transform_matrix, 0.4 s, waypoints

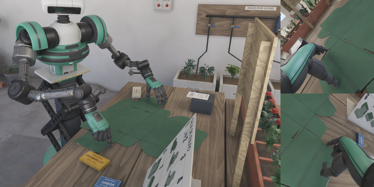R 587 -234 806, -23 -2 -97, 97 11 -23, 40, tips 16 17 106, 21 101 126, 6 44 74, -10 41 66, -22 39 59. L 528 226 802, 14 -4 -99, -97 20 -15, 96, tips 15 12 123, 21 -106 124, 4 -106 125, -13 -107 122, -28 -104 102. Base. Camera 1288 -780 1406, -60 69 -41, 76 65 0
right matrix: -0.111 0.967 -0.231 0.587 0.994 0.109 -0.021 -0.234 0.004 -0.232 -0.973 0.806; gripper: 0.040; thumb: 0.016 0.017 0.106; index: 0.021 0.101 0.126; middle: 0.006 0.044 0.074; ring: -0.010 0.041 0.066; little: -0.022 0.039 0.059
left matrix: -0.206 -0.968 0.140 0.528 -0.979 0.202 -0.043 0.226 0.013 -0.146 -0.989 0.802; gripper: 0.096; thumb: 0.015 0.012 0.123; index: 0.021 -0.106 0.124; middle: 0.004 -0.106 0.125; ring: -0.013 -0.107 0.122; little: -0.028 -0.104 0.102
base: 0.000 0.000 0.000

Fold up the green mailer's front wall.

right matrix: -0.109 0.965 -0.239 0.585 0.994 0.107 -0.022 -0.235 0.004 -0.240 -0.971 0.804; gripper: 0.043; thumb: 0.016 0.017 0.107; index: 0.020 0.112 0.121; little: -0.021 0.039 0.059
left matrix: -0.205 -0.968 0.143 0.529 -0.979 0.201 -0.043 0.226 0.013 -0.149 -0.989 0.802
base: 0.000 0.000 -0.001
